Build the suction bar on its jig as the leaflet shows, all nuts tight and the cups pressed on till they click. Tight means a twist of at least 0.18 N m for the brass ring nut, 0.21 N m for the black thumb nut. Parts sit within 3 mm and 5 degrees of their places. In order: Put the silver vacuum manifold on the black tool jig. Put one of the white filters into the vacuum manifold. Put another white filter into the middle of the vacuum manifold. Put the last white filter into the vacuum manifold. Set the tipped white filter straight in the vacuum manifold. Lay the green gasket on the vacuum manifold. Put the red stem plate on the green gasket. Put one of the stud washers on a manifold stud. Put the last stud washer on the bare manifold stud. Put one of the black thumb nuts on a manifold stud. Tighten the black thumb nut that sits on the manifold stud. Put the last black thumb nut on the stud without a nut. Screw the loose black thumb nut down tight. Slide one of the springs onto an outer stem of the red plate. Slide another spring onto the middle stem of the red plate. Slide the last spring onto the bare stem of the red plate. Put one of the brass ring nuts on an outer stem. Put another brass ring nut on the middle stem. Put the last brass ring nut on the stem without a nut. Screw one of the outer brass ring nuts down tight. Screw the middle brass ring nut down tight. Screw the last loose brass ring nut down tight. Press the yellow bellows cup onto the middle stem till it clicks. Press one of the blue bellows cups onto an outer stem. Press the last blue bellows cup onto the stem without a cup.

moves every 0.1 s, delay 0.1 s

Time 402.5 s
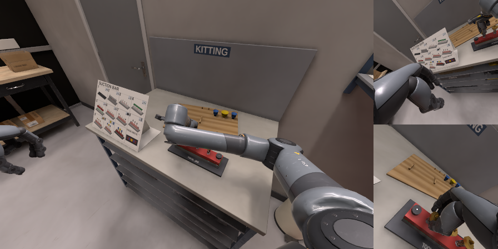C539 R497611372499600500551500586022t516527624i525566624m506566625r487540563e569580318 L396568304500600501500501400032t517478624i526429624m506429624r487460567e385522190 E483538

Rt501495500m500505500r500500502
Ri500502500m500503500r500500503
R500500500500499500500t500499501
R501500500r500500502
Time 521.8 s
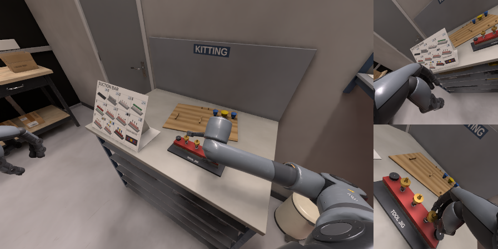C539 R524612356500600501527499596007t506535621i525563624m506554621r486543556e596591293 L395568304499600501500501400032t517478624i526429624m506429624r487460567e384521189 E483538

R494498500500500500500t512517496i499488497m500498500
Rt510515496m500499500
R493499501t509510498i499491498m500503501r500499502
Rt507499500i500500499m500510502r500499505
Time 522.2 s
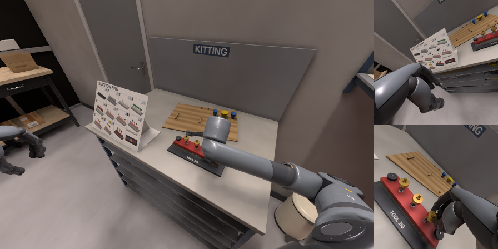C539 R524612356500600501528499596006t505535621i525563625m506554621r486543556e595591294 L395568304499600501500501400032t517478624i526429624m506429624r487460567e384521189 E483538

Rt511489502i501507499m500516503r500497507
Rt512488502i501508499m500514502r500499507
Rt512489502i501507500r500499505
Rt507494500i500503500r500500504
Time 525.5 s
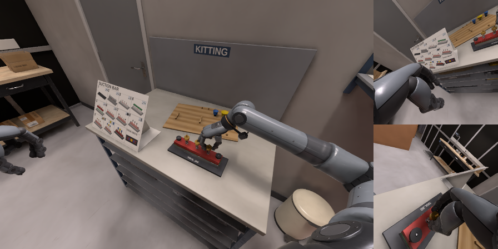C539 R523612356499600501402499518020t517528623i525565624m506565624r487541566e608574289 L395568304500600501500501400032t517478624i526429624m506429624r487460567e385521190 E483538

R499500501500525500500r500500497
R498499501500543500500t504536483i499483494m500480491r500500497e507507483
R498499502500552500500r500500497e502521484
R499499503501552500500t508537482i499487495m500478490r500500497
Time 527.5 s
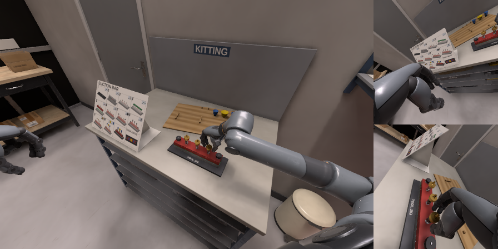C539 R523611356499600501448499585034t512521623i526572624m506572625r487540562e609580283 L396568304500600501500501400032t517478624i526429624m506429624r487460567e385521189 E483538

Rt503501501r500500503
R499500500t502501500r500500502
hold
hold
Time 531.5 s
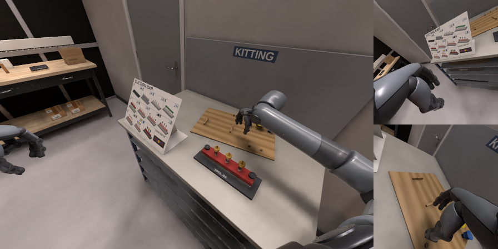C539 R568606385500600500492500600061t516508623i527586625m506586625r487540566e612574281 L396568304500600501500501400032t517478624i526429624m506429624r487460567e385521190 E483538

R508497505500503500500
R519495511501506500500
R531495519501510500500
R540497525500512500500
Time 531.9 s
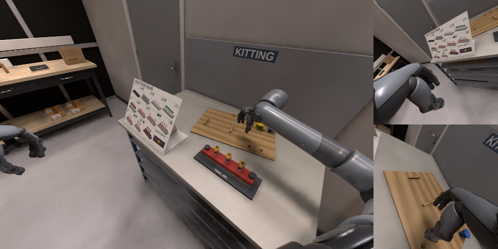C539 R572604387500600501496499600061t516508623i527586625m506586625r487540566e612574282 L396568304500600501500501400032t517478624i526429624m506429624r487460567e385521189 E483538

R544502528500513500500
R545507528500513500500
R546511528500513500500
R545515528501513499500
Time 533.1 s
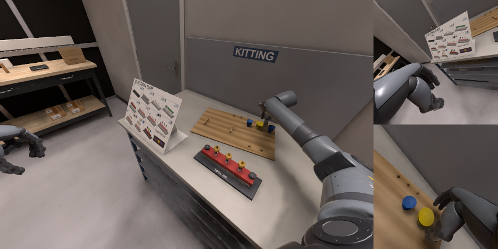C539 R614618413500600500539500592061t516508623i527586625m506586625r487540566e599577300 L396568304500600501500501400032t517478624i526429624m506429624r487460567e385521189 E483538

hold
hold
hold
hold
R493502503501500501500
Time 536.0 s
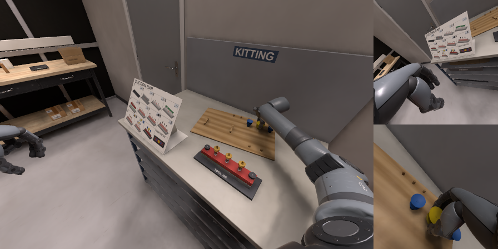C539 R611626415499600501539499592032t516521623i526569624m506571624r487540565e596580301 L396568304500600501500501400032t517478624i526429624m506429624r487460567e385521189 E483538

Rt503527492i499487496m500487496r500500497
Rt503529491i499484496m500485495r500500497
Rt503531490m500484495r500500497
R500499500t503532489i499483495r500500497
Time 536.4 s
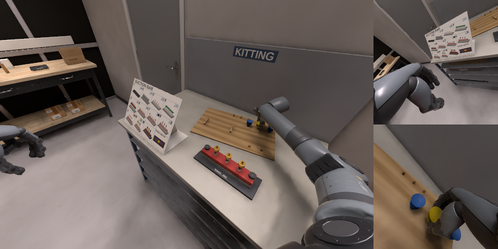C539 R611626415499600501539499592030t517522623i525568624m506570624r487540561e596580301 L396568304500600501500501400032t517478624i526429624m506429624r487460567e385521189 E483538

R500496500t503533489m500483494
R500492500t504534488i499482494m500482493r500501498
R500488500t504535487
R499486499t504536487i498481494m500481493r500501499
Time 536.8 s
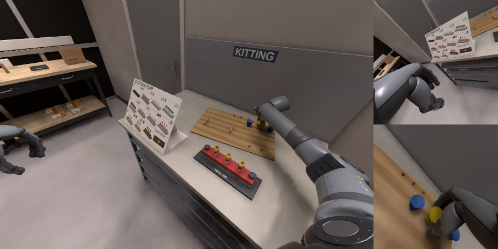C539 R611625415499600501539499592031t516521623i526569625m506570625r487541558e596580301 L396568304500600501500501400032t517478624i526429624m506429624r487460567e385521189 E483538

R495485494500496500500t504537486r500501499e510493494
R489484488500492500500t505538486m500480492r500501499e516493487
R483481481500487500500t505540484i498479493m500479491r500501499
R478478476499483500500t505542483i498478493m500478491
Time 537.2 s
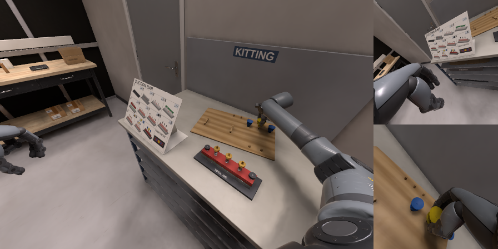C539 R609618412499600502534499594032t516521623i526569625m506570625r487542557e600577298 L396568304500600501500501400032t517478624i526429624m506429624r487460567e385521189 E483538

R474477473499482500500
R472479471500481501500
R472482470500481501500
R471483470499481500500
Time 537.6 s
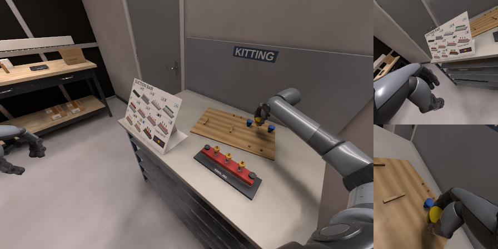C539 R598609401499600502508498600032t516521623i526569625m506570625r486543556e609573287 L396568304500600501500501400032t517478624i526429624m506429624r487460567e385521190 E483538

R470484469499481500500
R470486469499481501500
R469488468499481501500
R469489468499482500500
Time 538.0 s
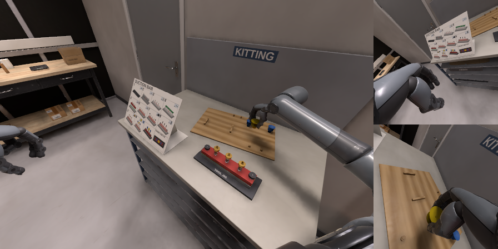C539 R585602388499600502480498598032t516521623i526569625m506570625r486543556e615570278 L396568304500600501500501400032t517478624i526429624m506429624r487460567e385521190 E483538

R469490468499482500500
R470491468499481501500
R470493468499481501500
R470494469500481501500
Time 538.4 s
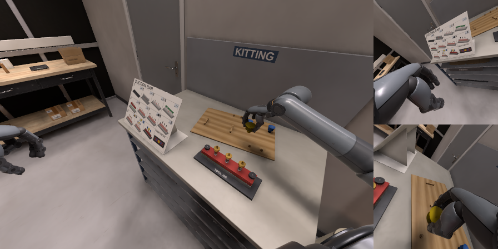C539 R572598374500600501454499589032t516521623i526569625m506571625r486543556e617571272 L396568304500600501500501400032t517478624i526429624m506429624r487460567e385521190 E483538

R470495469500481500500
R470495469499481500500
R471497470499482500500
R472499472499482501500
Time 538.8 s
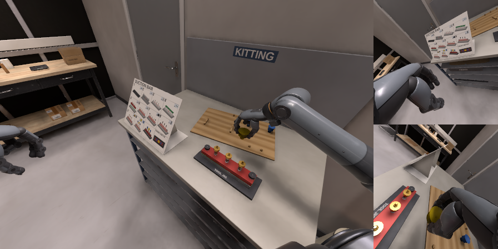C539 R558595360500600501431499572032t516521623i526569625m506571625r486543556e617573268 L396568304500600501500501400032t517478624i526429624m506429624r487460567e385521190 E483538

R473500472500481501500
R474501474500481501500
R479502478499484500500e500499502
R484503483499487500500e500498502
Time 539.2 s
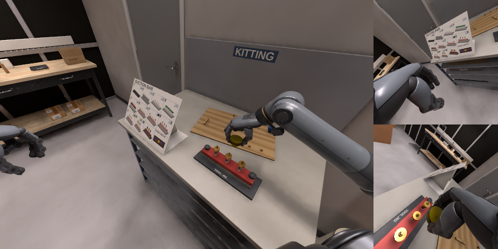C539 R545596347499600501412499548032t516521623i526569625m506571625r486543556e617575268 L396568304500600501500501400032t517478624i526429624m506429624r487460567e385521190 E483538

R491502491
R497501497500498501500t506541483
hold
R500500500
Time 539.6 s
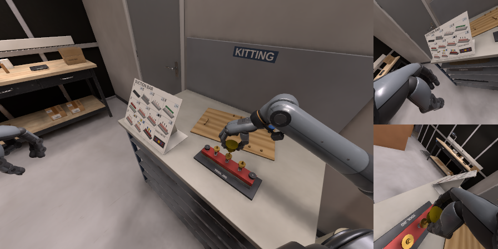C539 R542597343499600501408499540032t516521623i526569625m506571625r486543556e617575268 L396568304500600501500501400032t517478624i526429624m506429624r487460567e385521189 E483538

hold
hold
hold
R501504500
R501509499499500500500
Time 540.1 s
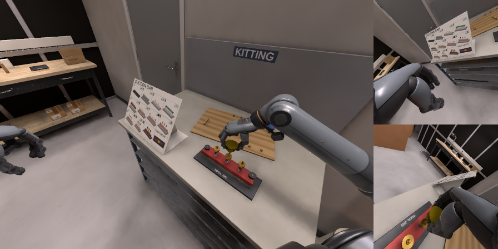C539 R542597344499600501408498540032t516521623i526569625m506570625r486543556e617575268 L396568304500600501500501400032t517478624i526429624m506429624r487460567e385521189 E483538

R500509499
R500507500
hold
R501501499
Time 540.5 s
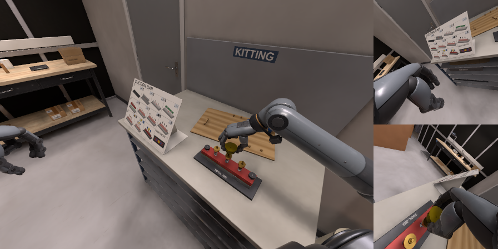C539 R542600343499600500408499540032t516521623i526569625m506570625r486543556e617576267 L396568304500600501500501400032t517478624i526429624m506429624r487460567e385521189 E483538

R501500500
hold
R500500501
R499500501
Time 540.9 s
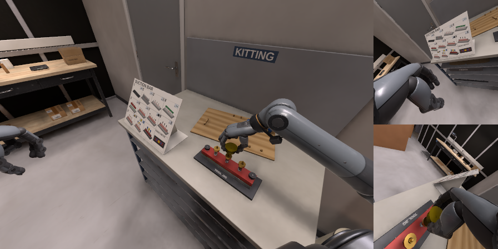C539 R542600343499600500408499540032t516521623i526569625m506571625r486543556e617576267 L396568304500600501500501400032t517478624i526429624m506429624r487460567e385521189 E483538

R499500500
R499500498
R500500498
R501500499
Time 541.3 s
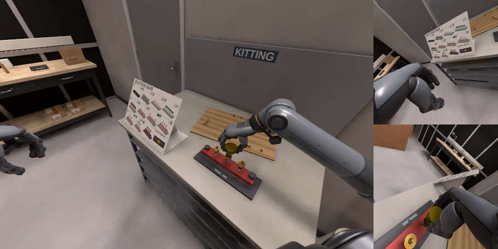C539 R542601343499600500408499540032t516521623i526569625m506570625r486543556e617576267 L396568304500600501500501400032t517478624i526429624m506429624r487460567e385521189 E483538

R501501500
R500502500
hold
hold
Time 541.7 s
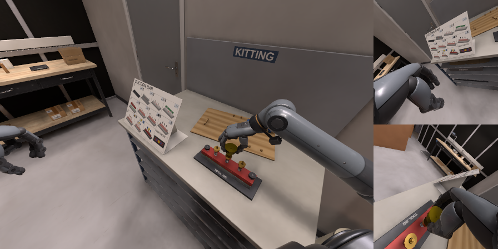C539 R542601343499600500408499540032t516521623i526569625m506570625r486543556e617576266 L396568304500600501500501400032t517478624i526429624m506429624r487460567e385521189 E483538

R500500500
hold
R500501500
R500503500
R500506500
R500508500
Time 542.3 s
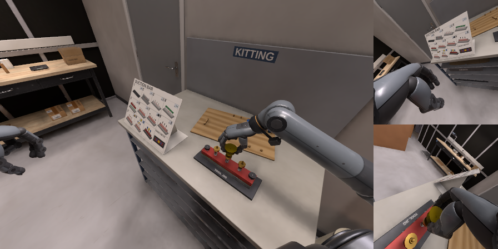C539 R542602343499600500408499540032t516521623i526569625m506570625r486543556e617577266 L396568304500600501500501400032t517478624i526429624m506429624r487460567e385521189 E483538

R500510500
R500513500
R501516500
hold
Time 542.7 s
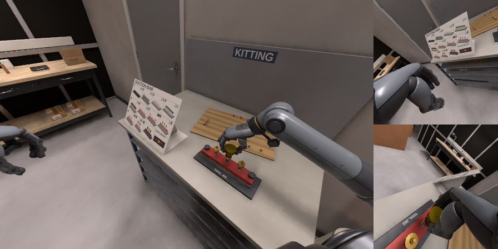C539 R542603344498600502408498540032t516520623i525568625m506570624r486543556e617577267 L396568304500600501500501400032t517478624i526429624m506429624r487460567e385521190 E483538

R501514500
R501510500
R501505500
R500501500
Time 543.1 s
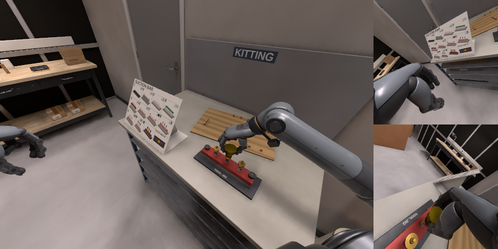C539 R542603344498600501408498540032t516520623i525568625m506570624r486543556e617577266 L396568304500600501500501400032t517478624i526429624m506429624r487460567e385521190 E483538

R500498500
R500497500
hold
hold
R500499500
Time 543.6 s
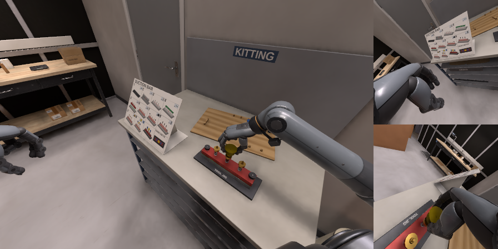C539 R542602343498600500408498540032t516520623i525569625m506570624r486543556e616577266 L396568304500600501500501400032t517478624i526429624m506429624r487460567e385521189 E483538

R500501500t503533490i499483495m500484494
Rt501512498i500494499m500494499
Rt500499500i500501500m500501500
Rt500499500i500501500m500501500
Rt500499500i500502500m500502500
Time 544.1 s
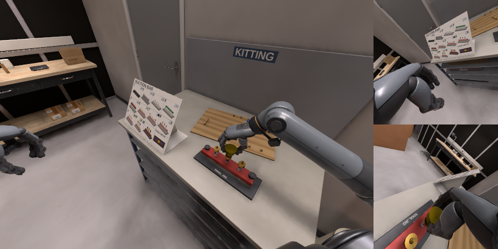C539 R542603344498600500408498540035t516518623i526569625m506570625r486543556e616577266 L396568304500600501500501400032t517478624i526429624m506429624r487460567e385521190 E483538

Rt500499500i500502500m500502500
Rt500496500i501506500m500505500r500499502
Rt500492500i501511500m500511500r500499505
Rt500492500i501511500m500511500r500499505
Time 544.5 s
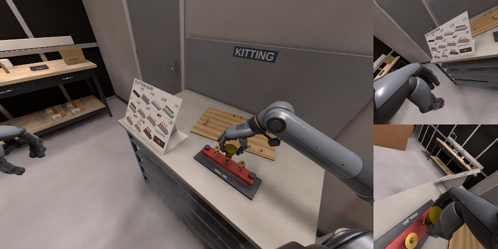C539 R542603343499600500408499540043t516515623i526574625m506575625r487542558e616577266 L396568304500600501500501400032t517478624i526429624m506429624r487460567e385521190 E483538

Rm500507500r500499506
Rt500498500r500499505
Rr500499504
hold
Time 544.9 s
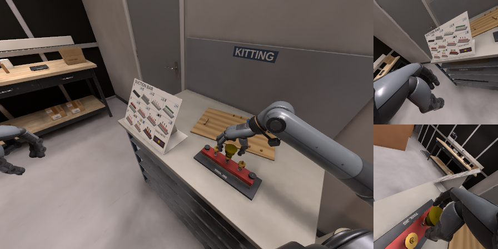C539 R542603343499600500408499540058t516509623i527584625m506584625r487540565e616577266 L396568304500600501500501400032t517478624i526429624m506429624r487460567e385521189 E483538

Rr500500501
Rr500500501
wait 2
Rt501506500i500496500m500495500
hold
Ri500496500m500495500
Rt500504500i500495500m500495500
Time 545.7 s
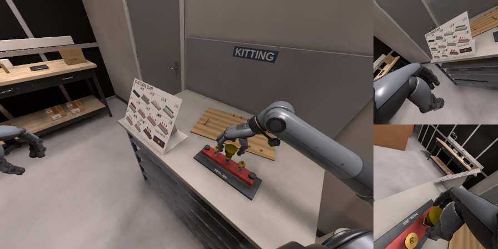C539 R542603343499600500408499540051t517513623i527581625m506580625r487540567e616577266 L396568304500600501500501400032t517478624i526429624m506429624r487460567e385521189 E483538

Rt500504500i500495500m500495500
Rt500504500i499494500m500495500
Rt500504500i499494500m500495500
Rt500504500i499494500m500495500
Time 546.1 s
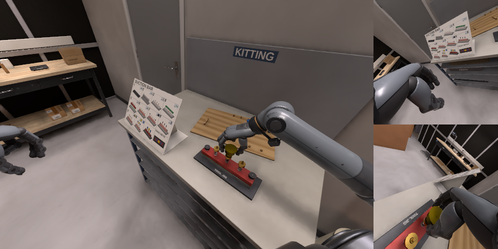C539 R542603343499600500408499540041t517517623i526575625m506575625r487540567e616577266 L396568304500600501500501400032t517478624i526429624m506429624r487460567e385521189 E483538

Rt500499500i499494500m500495500
Ri500496500m500499500
Rt501515497i499492498m500493497r500500499
Rt503532491i499486495m500486494r500500497
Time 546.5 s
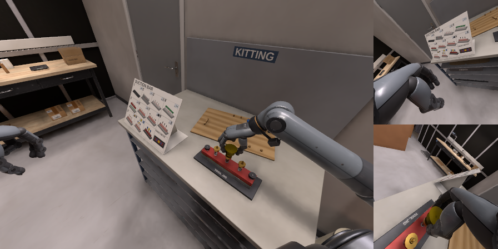C539 R542603343499600500408499540037t517517624i526570625m506571625r487540567e617577266 L396568304500600501500501400032t517478624i526429624m506429624r487460567e385521189 E483538

Rt504543484i498480493m500481492
Rr500500497
R500498500i498479493m500480492r500500497
R500495500t505541485r500500497
